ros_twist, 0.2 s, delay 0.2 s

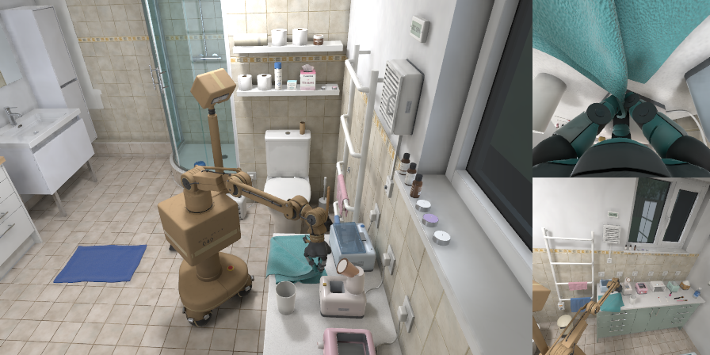R 873 74 77, 31 -22 -92, 70 71 7, 2, tips 0 -9 119, 12 7 121, -10 6 120. Camera 1516 -714 1164, -65 54 -54, 65 76 -4

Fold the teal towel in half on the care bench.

twist: {linear: {x: 0.009, y: 0.009, z: -0.077}, angular: {x: -0.02, y: -0.04, z: 0.03}}
gripper: {position: 0.009}
thumb: {thumb_x: 0.000, thumb_y: 0.000, thumb_z: 0.000}
index: {index_x: 0.000, index_y: 0.000, index_z: 0.000}
middle: {middle_x: 0.000, middle_y: 0.000, middle_z: 0.000}
